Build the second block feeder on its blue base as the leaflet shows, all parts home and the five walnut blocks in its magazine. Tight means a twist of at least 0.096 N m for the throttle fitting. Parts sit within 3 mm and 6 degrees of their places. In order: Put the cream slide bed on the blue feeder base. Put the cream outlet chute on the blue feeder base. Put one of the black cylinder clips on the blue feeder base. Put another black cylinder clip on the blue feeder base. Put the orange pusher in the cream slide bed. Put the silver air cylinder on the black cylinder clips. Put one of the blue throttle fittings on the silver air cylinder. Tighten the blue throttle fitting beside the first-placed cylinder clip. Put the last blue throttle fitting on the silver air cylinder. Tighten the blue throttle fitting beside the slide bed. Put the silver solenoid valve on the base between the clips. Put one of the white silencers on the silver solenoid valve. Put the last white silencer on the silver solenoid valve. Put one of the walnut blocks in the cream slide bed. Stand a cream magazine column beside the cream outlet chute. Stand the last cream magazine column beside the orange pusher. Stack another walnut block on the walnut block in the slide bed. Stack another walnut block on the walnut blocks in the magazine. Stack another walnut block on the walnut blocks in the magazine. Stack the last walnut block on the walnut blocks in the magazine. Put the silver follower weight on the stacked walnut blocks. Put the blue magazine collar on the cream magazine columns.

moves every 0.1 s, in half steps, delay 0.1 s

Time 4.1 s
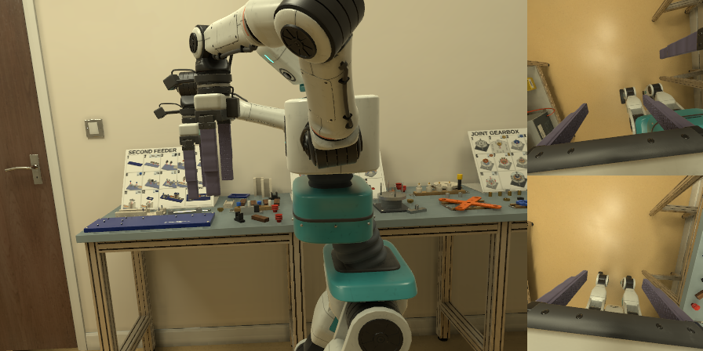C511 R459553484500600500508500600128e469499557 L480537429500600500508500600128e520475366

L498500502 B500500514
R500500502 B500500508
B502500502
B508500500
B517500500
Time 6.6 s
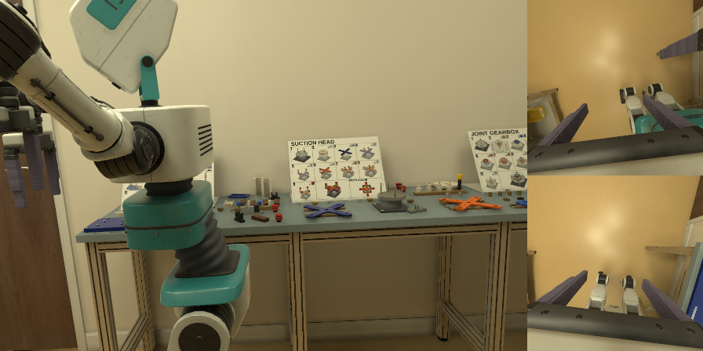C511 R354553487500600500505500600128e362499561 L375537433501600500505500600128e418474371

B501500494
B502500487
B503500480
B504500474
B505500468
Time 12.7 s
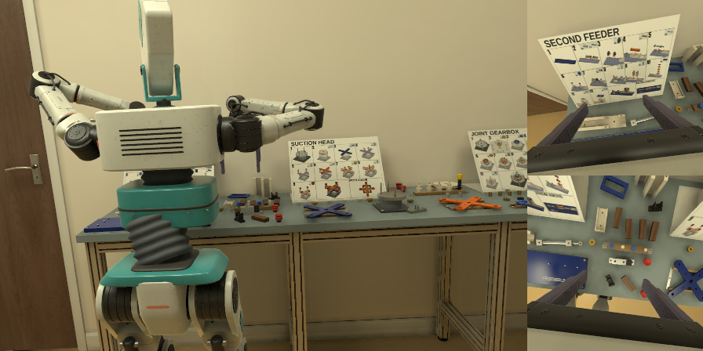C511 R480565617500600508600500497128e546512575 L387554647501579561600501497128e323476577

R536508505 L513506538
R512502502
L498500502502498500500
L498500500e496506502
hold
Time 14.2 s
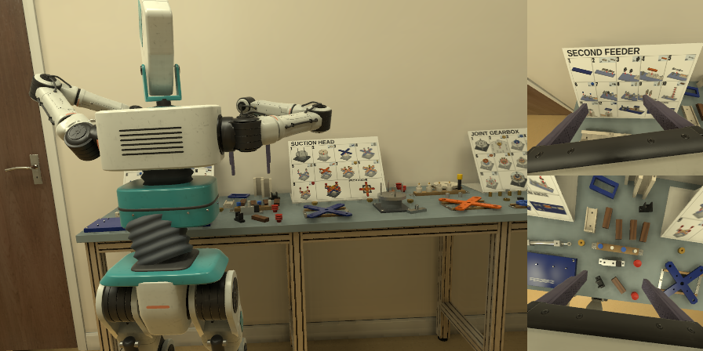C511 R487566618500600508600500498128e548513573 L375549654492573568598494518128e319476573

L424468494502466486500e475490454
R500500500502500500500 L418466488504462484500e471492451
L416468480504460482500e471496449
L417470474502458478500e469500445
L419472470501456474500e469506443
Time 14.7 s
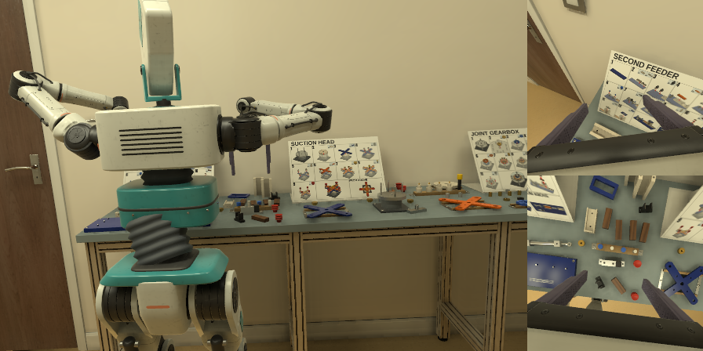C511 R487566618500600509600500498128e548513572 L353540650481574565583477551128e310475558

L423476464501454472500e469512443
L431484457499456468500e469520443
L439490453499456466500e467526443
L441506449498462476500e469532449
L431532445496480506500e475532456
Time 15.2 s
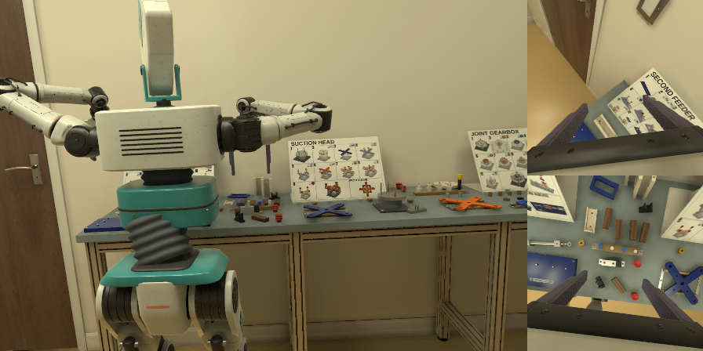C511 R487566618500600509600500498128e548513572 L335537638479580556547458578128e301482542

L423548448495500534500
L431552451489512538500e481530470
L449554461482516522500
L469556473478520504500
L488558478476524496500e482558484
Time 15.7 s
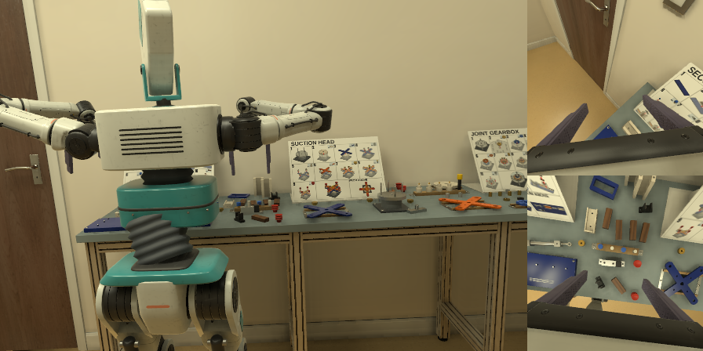C511 R487566618500600509600500498128e548513572 L319551627469581550561477575128e295494533

L498554478476522492500e482564494
L500544478476518492500e486562504
L506536478474518493500e490558512
Re500496500 L514532478474520493500e492556518
L520528482476524492500e494552524
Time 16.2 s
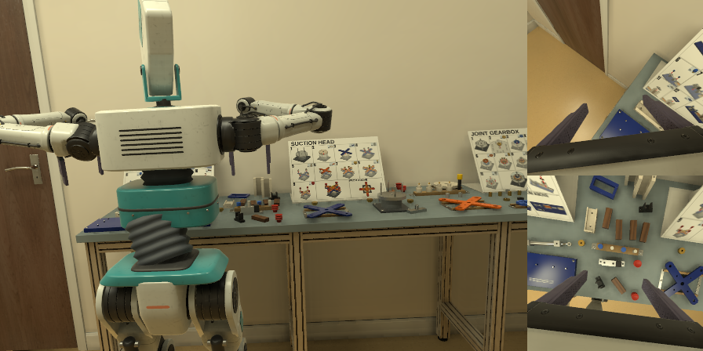C511 R487566618500600509600500498128e548513572 L320563621484592535575488565128e291510534

L528522487478528494500
L534520487480530494500
L536514489480530494500
L534508491482532496500e505528542
L534504493484532498500e507514538
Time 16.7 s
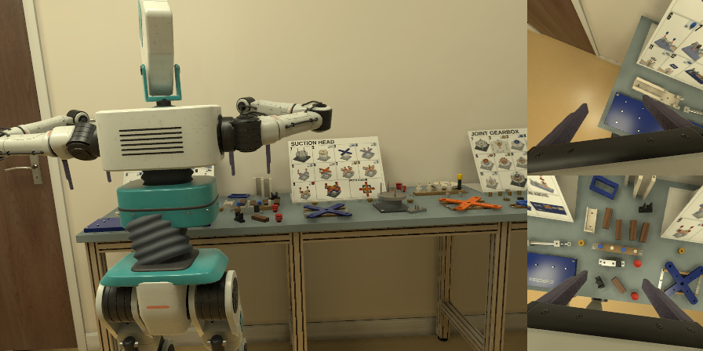C511 R487566618500600509600500498128e548512572 L329567618497598519590495542128e292520544

Re500504500 L532500493486532498500e507508538
L528498493486530498500e509508538
L524492496488528500500
L522492496490526500500e509500532
L518492496490524502500
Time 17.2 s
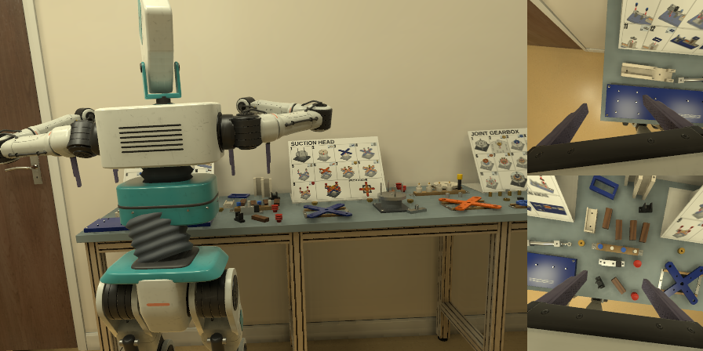C511 R487566618500600509600500498128e548512572 L336566616501600506599498515128e294522553

L514490496492522502500e507494526
L512492496492518502500
L510492498494514500500e504494516
L508494498496510500500
L504496500498508500500
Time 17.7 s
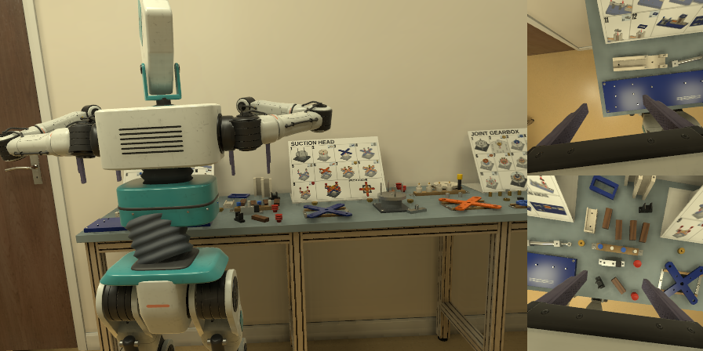C511 R487566618500600509600500498128e548513572 L339564615500600500600500499128e296520559

L502498500
hold
hold
R483500528510500500500
R465502559520500500500
R457500569522500500500
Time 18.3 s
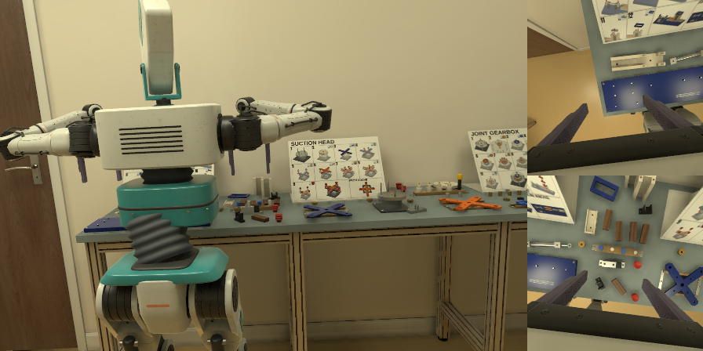C511 R484566623500599514600500498128e546513576 L340563615500600500600500497128e296521559

R457498567524500500500
R459498567526500499500
R459498567524500502500
R457498567524500502500e470496525
R461498563524500500500
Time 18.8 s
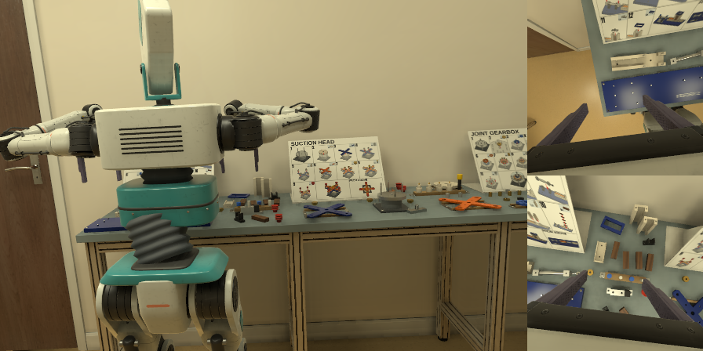C511 R473566642500594535600500498128e537513584 L340564615500600500600500498128e296520559

R477498538516500500500
R492500512
hold
hold
R470500519510500500500
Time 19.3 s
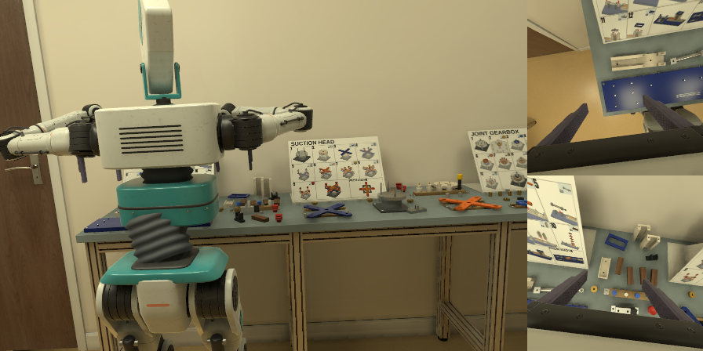C511 R468566648501590543600500498128e534513586 L340564615500600500600500497128e296520559

R441502537520500500500
R429504543522500500500
R429502543524500500500
R429500543524500500500
R429498543524500500500
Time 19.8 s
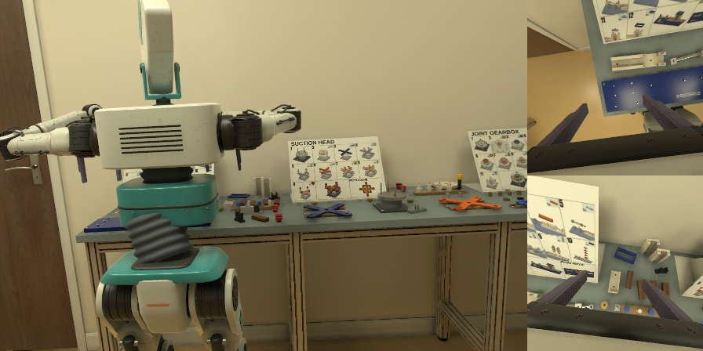C511 R452567659502581559600500498128e520514594 L340564615500600500600500498128e296520559

R431500543524498500500
R431500541524498502500
R431500543524500502500
R431500543524500500500
R431500543524500500500
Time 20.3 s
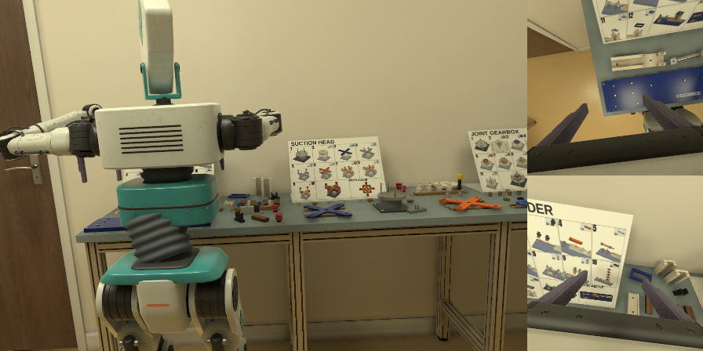C511 R433567671502566575600500498128e501517600 L340564615500600500600500498128e296520559

R435500539522500500500
R460500523514498500500
R488500508506498500500
hold
hold
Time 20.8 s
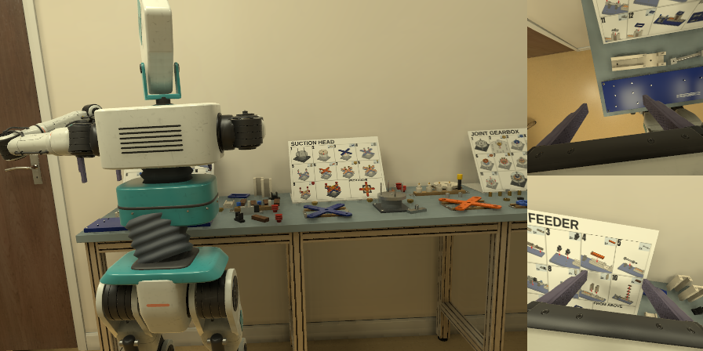C511 R422567678502556583600500498128e492519601 L340564615500600500600500497128e296520559

R508502496496500500500 L504504504500492500500
R518504490490500500493 L508510508500484500494
R528504483484500500500 L514514512500478500500
R532504479482500500489 L516516516500472500490
R534504479480500500500 L516516518500470500500
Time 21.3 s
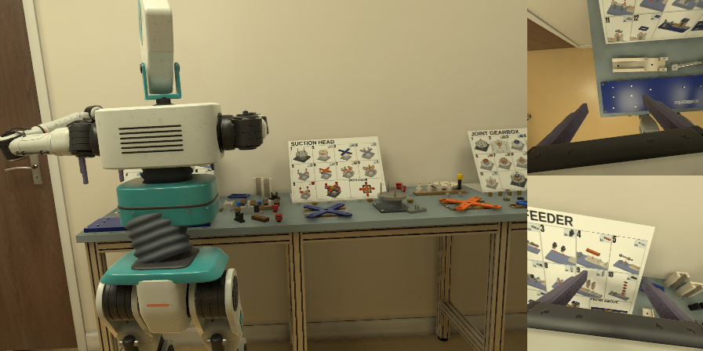C511 R426567675502563578600500498122e497518600 L342566617500600499599500511128e297521562

R532506479480500500496 L516516516500470500489
R532506479480500500500 L516516516500470500500
R532504479480502500496 L516516516500470500496
R534504479480502500500 L516516516500470500500
R534504479480500500495 L516516516500470500496
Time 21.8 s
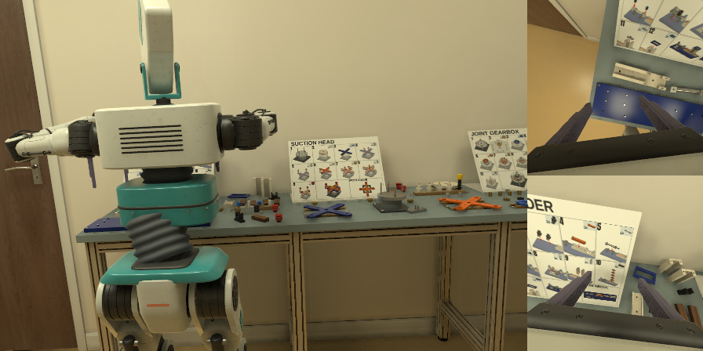C511 R435569669501576565600500498108e505515599 L347570622500600499592501539110e300524567

R534504479480500500500 L516516516500470500500
R534506479480500500496 L516516518500470500496
R530508481480500500500 L518516518500470500500
R528512485480502500495 L516516516500470500496
R524516490480502500500 L516518516502470500500
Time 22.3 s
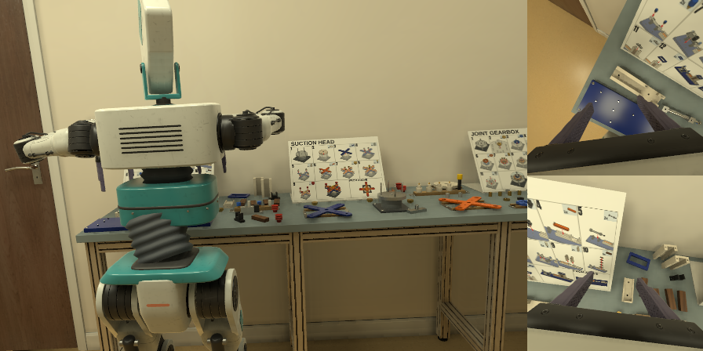C511 R444570663501587550600500498094e511515597 L352575626500600498576501565098e304526573

R522520494480500500495 L516518516502472500496
R520522498480500500500 L518516516500472500500
R518526500482502500494 L516516516500470500496
R516526500482502500500 L516516516500470500500
R518526500480500500495 L516516516500470500496
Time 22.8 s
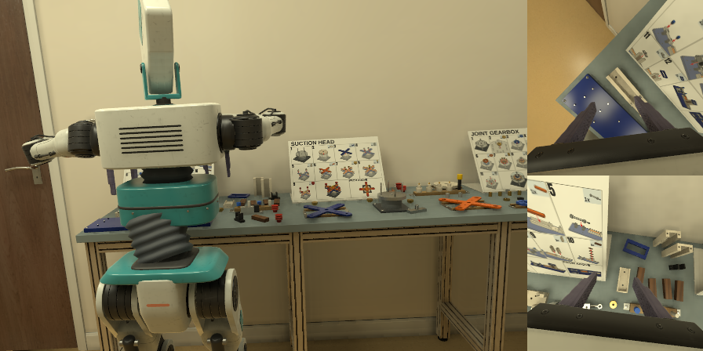C511 R450576662500595533600501497083e510517598 L356580631500600499555501584090e307529577

R518526500480500500500 L516516516500470500500
R516526500482500500495 L518518516500470500496
R516524500482500500500 L516516518502470500500
R518524500482502500495 L516516518502470500496
R516526500482502500500 L516516516500470500500
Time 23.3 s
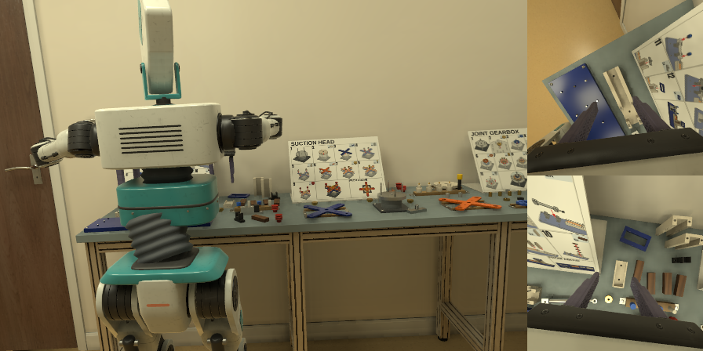C511 R454583662500599514600501496068e506520599 L361584635500600499528501596078e311531581

R516524500482500500497 L516516516500472500500
R514518500484500500500 L512512512500478500500
R510512500490500500500 L510510508500484500500
R504506500496500500500
L502502502502498500503
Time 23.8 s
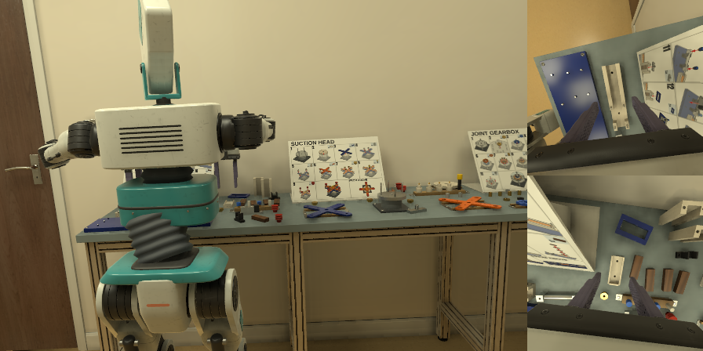C511 R458588662499600500600501496065e501522600 L365588639500600499507501600078e314533584

hold
hold
hold
L500498500500500500497
hold
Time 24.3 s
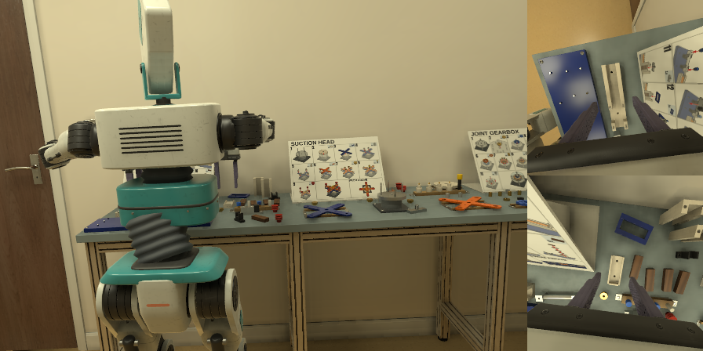C511 R458588662499600501600501496065e501521600 L365588639500600499507501600081e314533584

hold
hold
R502514500 L500514500500500500505
R502530500 L498528500
R502542500498500498500 L498540500
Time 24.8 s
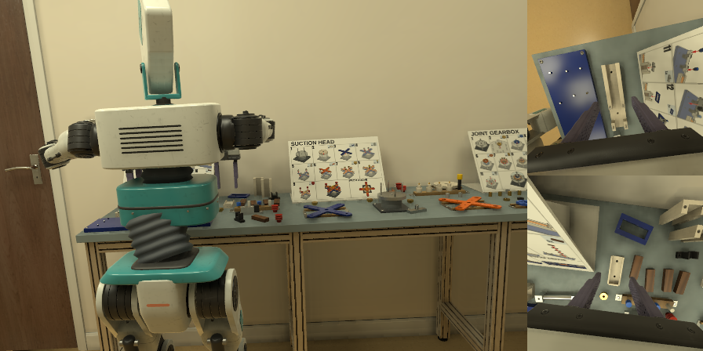C511 R458591662499600501600501496065e501523600 L365590639500600499507501600076e314534584

R500546502 L498548500
R500552502 L500552500
R502550500 L500550500
R500540500 L500540500
R498528500 L500528500
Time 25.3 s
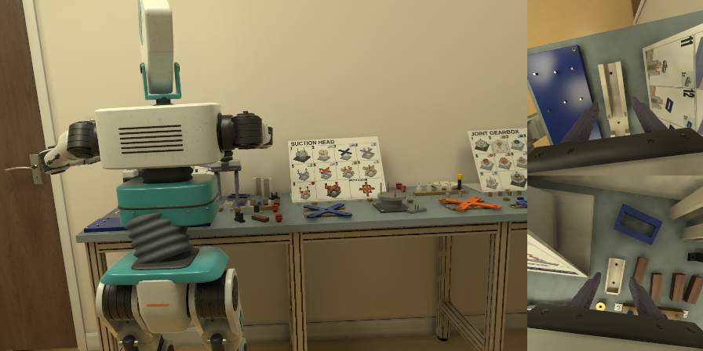C511 R459604662500600499600500496065e498529599 L364603639500600499507501600076e315539582

R498516500 L500514500
hold
hold
hold
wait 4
R500506500 L500502500
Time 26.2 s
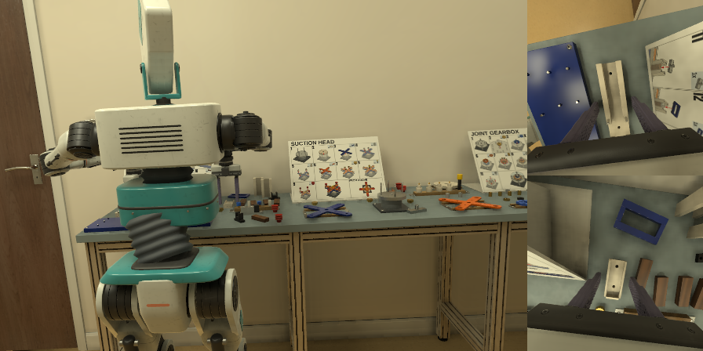C511 R458606662500600500600500496065e498530599 L364605639500600499507501600076e315539582

R500512500500498500460 L500502500500500500460
R500510500500498500460 L500502500500500500460
R500502500500500500460 L500502500500500500460
R500500500500500500460 L500500500500500500460
R500500500500500500460 L500500500498500500460
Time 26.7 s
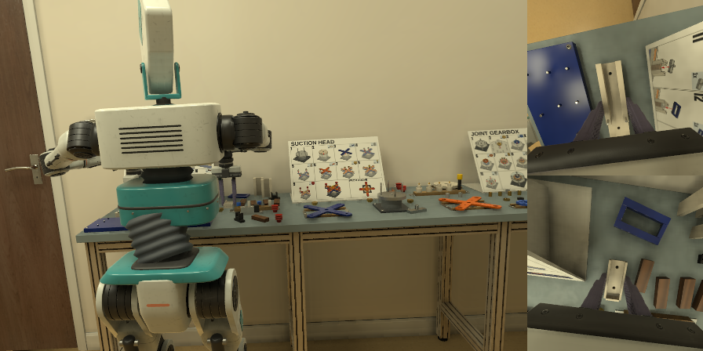C511 R458608662500600500600500497039e498531599 L364606639500600499507501600050e315540582

L500500500500500500490
L500500500500500500490
L500500500500500500490
hold
hold
L500484498
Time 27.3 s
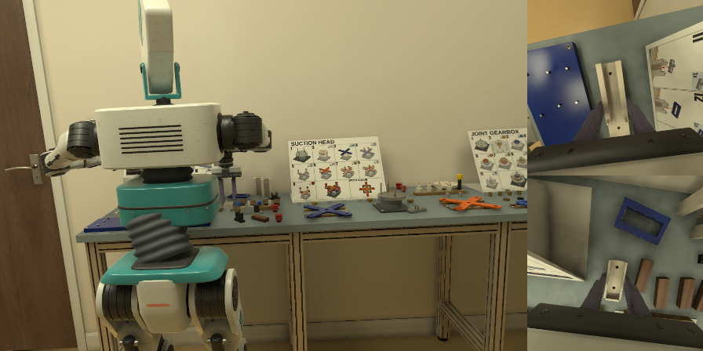C511 R458608662500600500600500496039e498531599 L364606639500600499507501600050e315540582

L502466496
L514458488
L528460477e500482506
L541474467500498500500
L549490459
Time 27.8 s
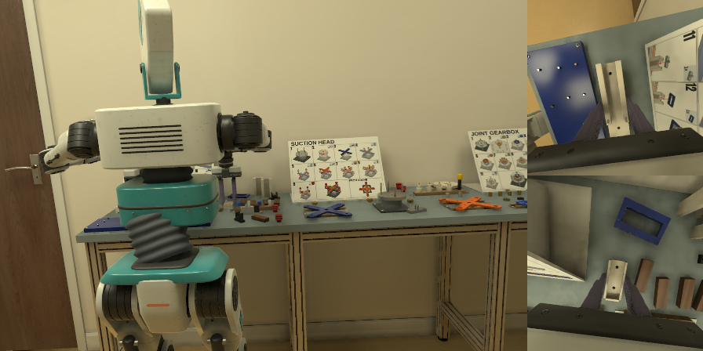C511 R458608662500600500600500496039e497531599 L368597635500600500506500600050e314536583

L553500455500498500500
L553502457
L553500457498498500500
L553500455498496498500
L551500455
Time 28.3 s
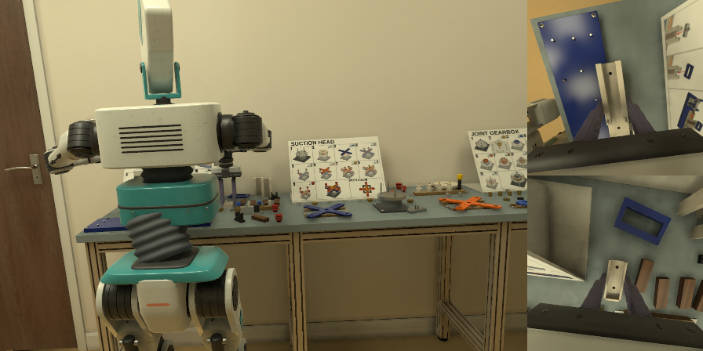C511 R458608662500600500600500496039e497531599 L383597623500600499504501600050e319539586

L551500457500498500500
L541504465
L530510475
L516512486
L506510496
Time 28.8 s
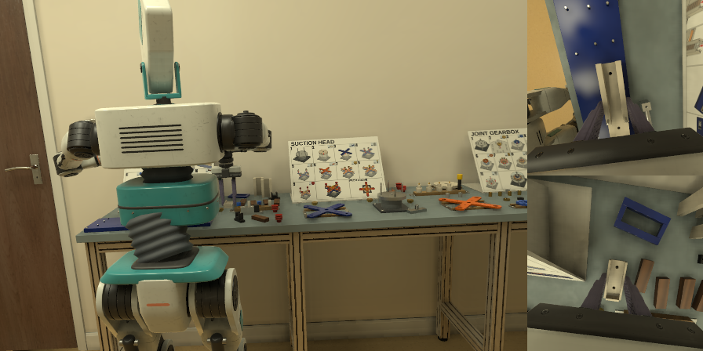C511 R458608662500600500600500496039e498531599 L394599613500600499502501600050e324542589

L502504500
hold
hold
L502500500
L502502500500498500500
hold
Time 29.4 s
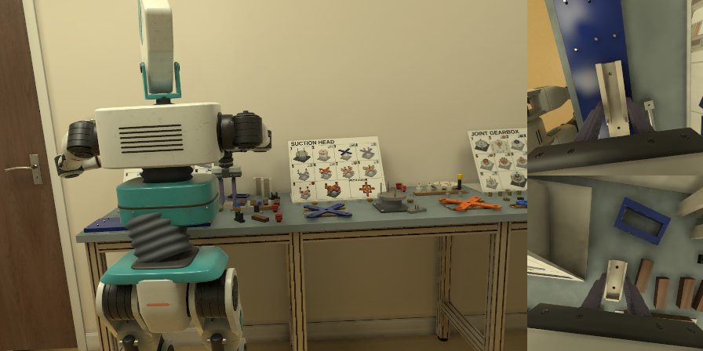C511 R458608662500600500600500496039e498531599 L395600613500600499502501600050e324543589

L500504500
L500506500
L500510498
L500512498
L502512498
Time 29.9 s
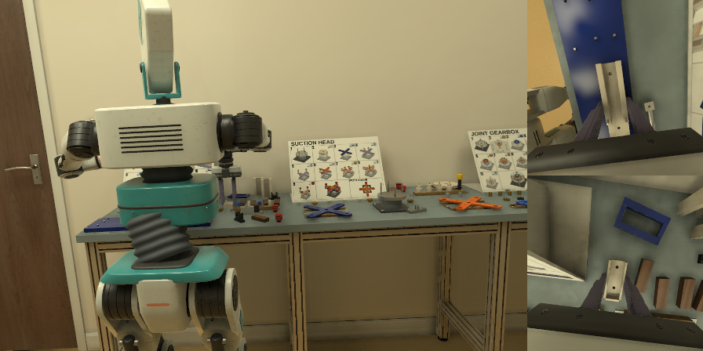C511 R458608662500600500600500496039e498531599 L394602613500600500502500600050e324543589

L502510498
L500498500
L502498498
hold
hold
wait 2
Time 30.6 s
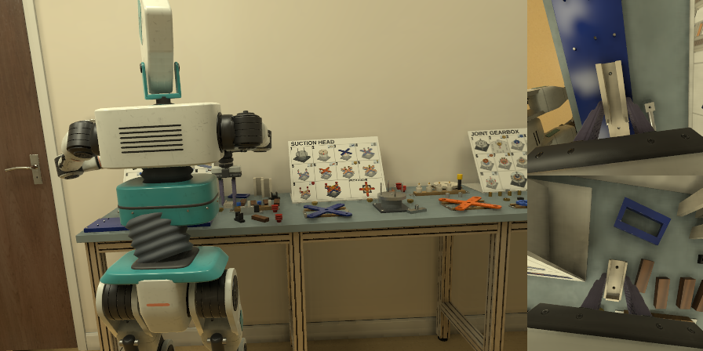C511 R458608662500600500600500496039e498531599 L394602614500600500502500600050e324543589

L502500498
L502502496
L502504496
L502508496
hold
L502510498
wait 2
L502504496
L502500496
L502496498
L502494498
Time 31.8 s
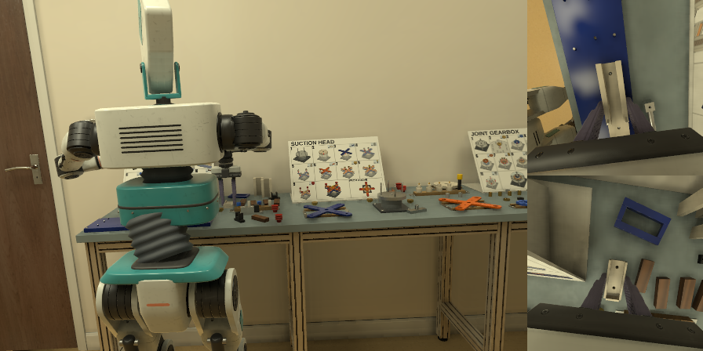C511 R458608662500600500600500496039e498531599 L394602614500600500502500600050e324544589

hold
hold
hold
L502496498500500500524
L502500496
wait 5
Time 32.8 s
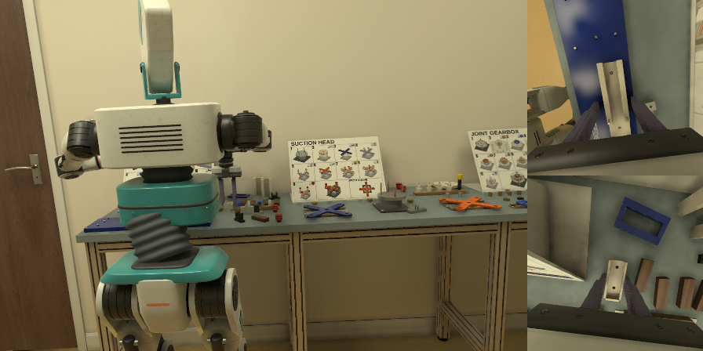C511 R458608662500600500600500496039e498531599 L395602613500600499502501600074e324544589

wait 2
R500478500 L500488502
R500456496 L500476502
R496444480500496500500 L500464500
R489448458500492500500 L500456498
R483466434500488500500 L500452498e498470510
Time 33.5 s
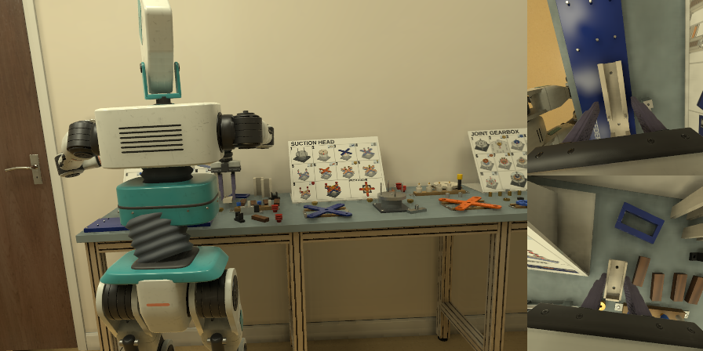C511 R458599659500600500600500499039e504526599 L394596613500600500502500600074e324541590

R478490416498484500500 L498456498500502500500e494460510
R478500410498482500500 L490468494500508500500
R478502410498482502500 L482478490500512500500
R478502414496478502500 L478486488500514500500
R480502424496476500500 L480492488498516500500
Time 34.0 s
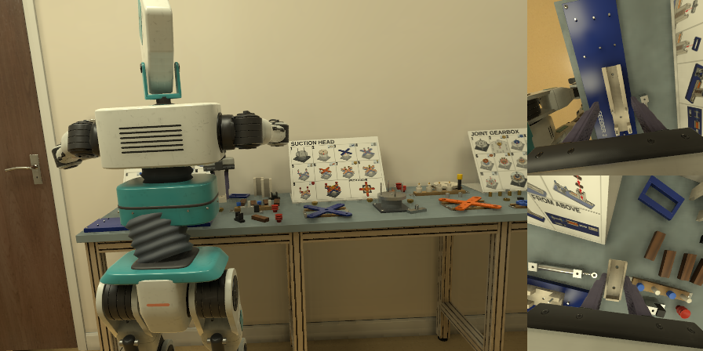C511 R452596636500600501599500515039e516526595 L392586612501600500508500600074e320534589

R485502442498472500500 L480496490498516500500
R487502456498470500500 L478496490500516500500
R489500462498468500500 L480496488500516500500
R489500464498468500500 L480496488500516500500
R491500466500468500500 L480494488500516500500
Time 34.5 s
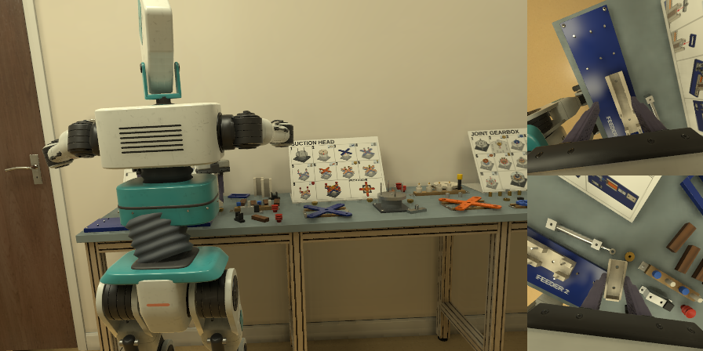C511 R448596622499600500591500542039e518527594 L386585608501600500524500597074e315532585

R491500466500468500500 L480494488500516500500
R489498466500470500500 L480494488500516502500
R487498464498470500500 L478496488498516502500
R487500464498468500500 L478496488498516500500
R489500466500468500500 L480496488500516500500
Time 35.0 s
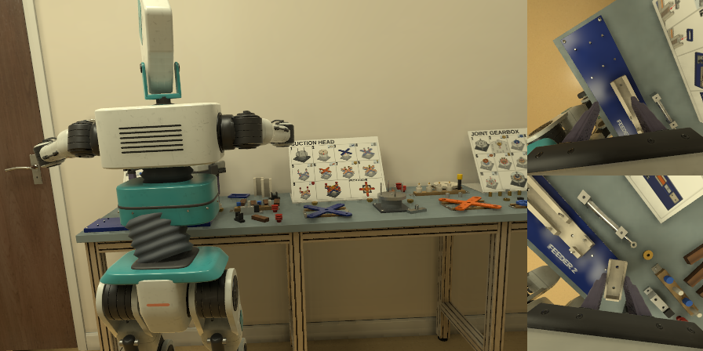C511 R445596613499600500574501567039e518527595 L380583605500600499539501592074e310531580

R489500466500468500500 L480494488500516500500
R489500466500468500500 L480494488500516500500
R489500466500470500500 L478496488500516500500
R489500466500470500500 L478496488500516500500
R489500464498468500500 L480496488500516500500
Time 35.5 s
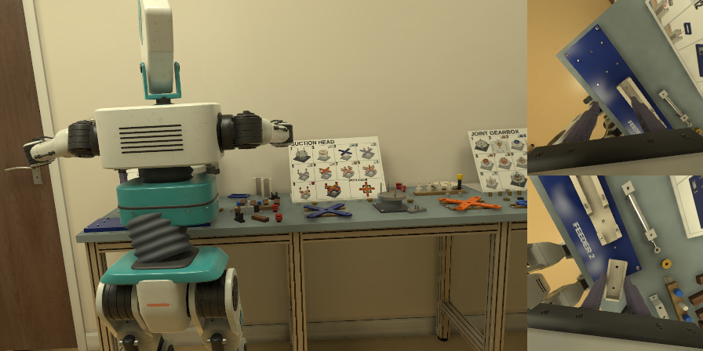C511 R442596603499600500551500586039e517527595 L374582602501600500553500585074e305529574

R489498464498468500500 L480496488498514500500
R489500466500468500500 L480494488498514500500
R489500466500468500500 L480494488500516500500
R489500464500470500500 L480496488500516500500
R491500466500470500500 L480496488500516502500
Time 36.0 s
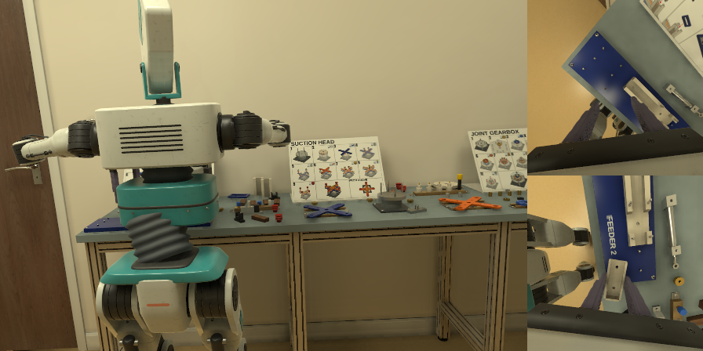C511 R439596594500600500522500598039e514527596 L369581599501600499565500576074e300526567

R491500472500474500500 L482496492500514502500
R494502478498482500500 L488496494500510500500
R496502486498488500500 L492498494
R498500492500494500500 L496500496500502500500
hold
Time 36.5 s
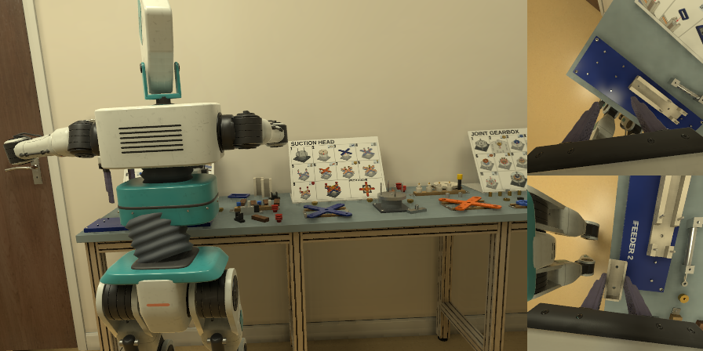C511 R437596588500600499503501600039e512527597 L365580597500600499572500569074e298525563

hold
R500500500
hold
R500500500500498500500
hold
hold
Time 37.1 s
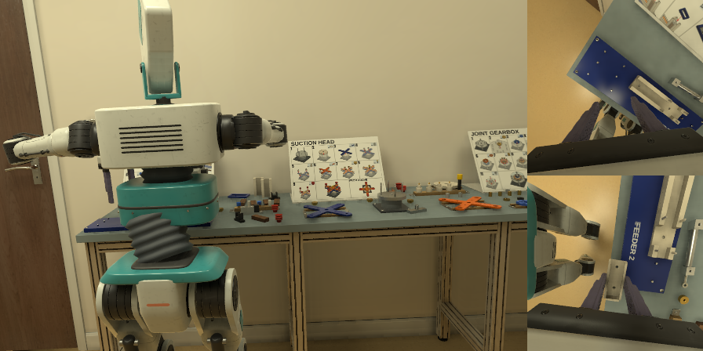C511 R437596587500600499502501600039e512527597 L365580597500600499572500569074e298525563

B501500500
B510500502
B524500504
B539500506
B547500507
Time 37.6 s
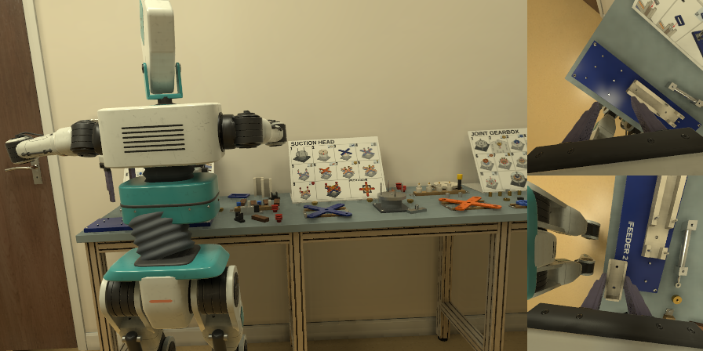C511 R437596597500600500501500600039e511527607 L365580605500600500571500570074e298525571

B547500507
B538501506
L500498498 B523501504
hold
hold
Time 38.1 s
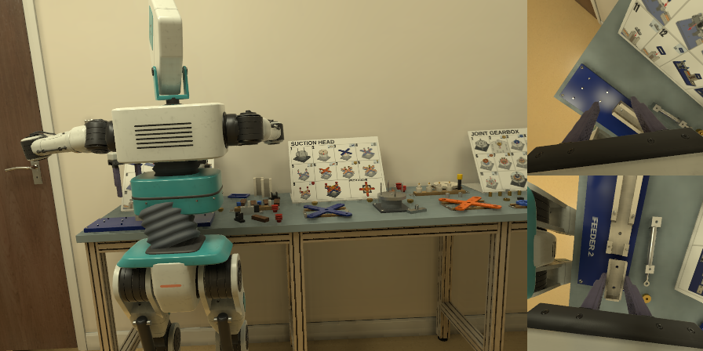C511 R436596615500600499499501600039e510527626 L363580622500600499570501571074e298525586

hold
hold
hold
hold
hold
R496510498500502500500
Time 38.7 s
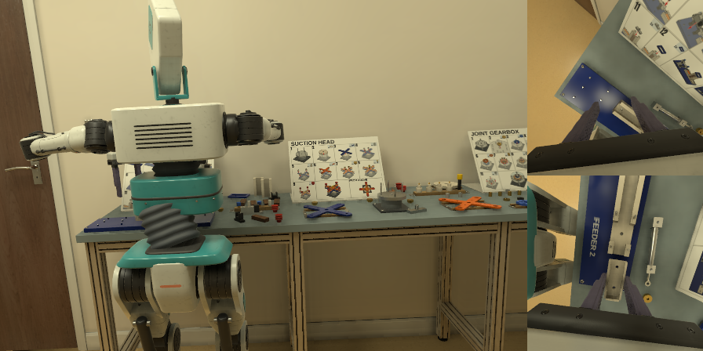C511 R436596614500600499499500600039e510527625 L364580621500600499570500571074e298525586

R492520496500504500500
R492524496
R492524498
R494516500
R496506500
